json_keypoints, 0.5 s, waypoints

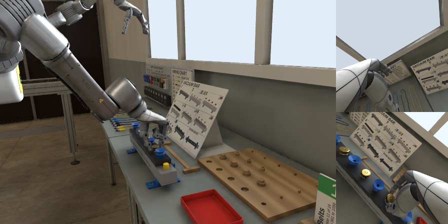R 475 -526 92, 0 -1 -100, 100 1 0, 10, tips 16 32 134, 21 69 135, 7 48 68, -11 47 60. L 674 -30 506, 0 0 -100, -100 0 0, 104, tips 9 10 133, 25 -112 135, 6 -113 135, -11 -113 131. Camera 86 -1242 415, 51 82 -24, 84 -54 -5
{"right": {"points": [474.3, -525.3, 212.0, 459.7, -526.6, 92.0, 489.9, -526.3, 92.1], "thumb": [15.6, 32.2, 133.8], "index": [20.8, 68.8, 135.3], "middle": [7.2, 48.4, 68.1], "ring": [-10.7, 47.0, 60.1]}, "left": {"points": [674.2, -30.1, 625.7, 612.1, -29.9, 505.8, 735.8, -29.9, 505.5], "thumb": [8.8, 9.9, 133.1], "index": [24.9, -112.5, 134.8], "middle": [6.5, -112.6, 135.3], "ring": [-11.4, -113.2, 131.3]}}

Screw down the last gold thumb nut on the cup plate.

{"right": {"points": [474.8, -524.4, 211.7, 465.3, -523.4, 91.7, 484.9, -527.5, 91.8], "thumb": [19.6, 59.3, 123.7], "index": [20.6, 42.7, 124.2], "middle": [7.2, 48.4, 68.0], "ring": [-10.7, 47.1, 60.1]}, "left": {"points": [674.0, -29.8, 625.8, 611.9, -29.5, 505.9, 735.6, -29.5, 505.6]}}
